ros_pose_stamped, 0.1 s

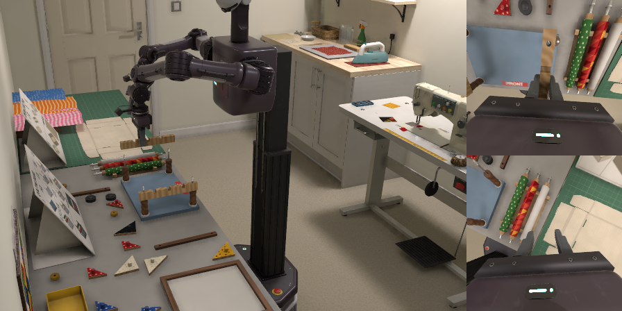R 418 -380 211, 36 22 -91, 50 -87 -1, 43. L 453 -71 191, 0 0 -100, 2 -100 0, 18. Base. Camera 868 1844 997, -36 -84 -41, -92 39 1
right_pose: {position: {x: 0.4183, y: -0.3798, z: 0.2109}, orientation: {x: -0.943, y: -0.251, z: -0.209, w: 0.059}}
right_gripper: {position: 0.0431}
left_pose: {position: {x: 0.4533, y: -0.0715, z: 0.1915}, orientation: {x: -1.000, y: -0.011, z: 0.000, w: 0.001}}
left_gripper: {position: 0.0176}
base: {forward: 0.0000, left: 0.0000, turn_left: 0.000}

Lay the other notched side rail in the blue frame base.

right_pose: {position: {x: 0.4189, y: -0.3777, z: 0.2116}, orientation: {x: -0.943, y: -0.252, z: -0.208, w: 0.057}}
left_pose: {position: {x: 0.4541, y: -0.0694, z: 0.1917}, orientation: {x: -1.000, y: -0.012, z: 0.000, w: 0.000}}
left_gripper: {position: 0.0004}
base: {forward: 0.0000, left: -0.0001, turn_left: 0.000}
